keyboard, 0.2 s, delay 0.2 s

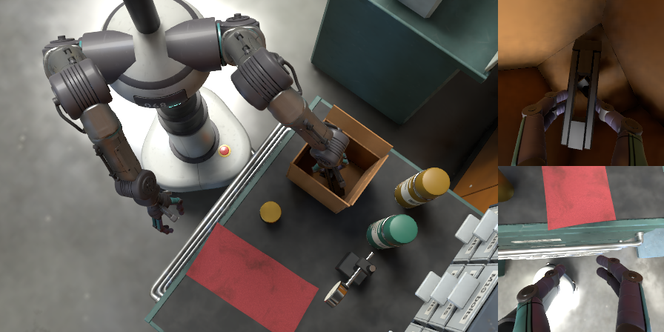R -170 1183 108, 33 88 -34, -60 -9 -80, 34, tips 0 -23 96, 8 22 97, -8 22 97. L 185 1196 230, 16 99 -5, -94 14 -30, 26, tips 0 19 95, 8 -19 97, -8 -18 96. Camera 1257, 0 98 19, 100 0 0

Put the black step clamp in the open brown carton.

L> d1 f4 x15
